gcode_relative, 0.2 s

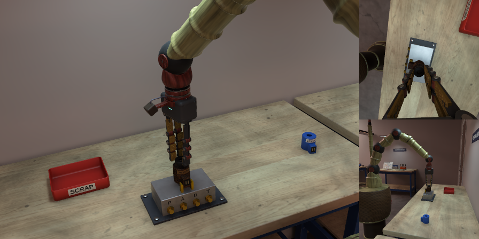R 623 -13 154, 1 0 -100, 99 -11 1, 30. Camera -47 556 720, 68 -58 -46, -67 -74 -5

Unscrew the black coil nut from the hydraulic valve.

G91 G1 X-0.1 Y-0.1 Z0.6 A0.0 B-0.2 C23.5 S19.5
